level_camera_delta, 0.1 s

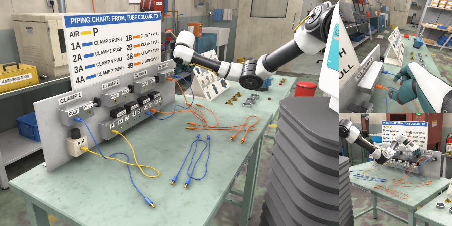R 48 308 1281, -37 88 29, 62 0 79, 14, tips 15 27 124, 15 67 126, 6 43 74, -10 40 66, -22 39 60. Base. Camera 528, 0 38 92, 100 -1 0

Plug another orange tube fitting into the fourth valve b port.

R504495497500500500499t500500500i500500500m500500499r500500500l500500499 B500500500
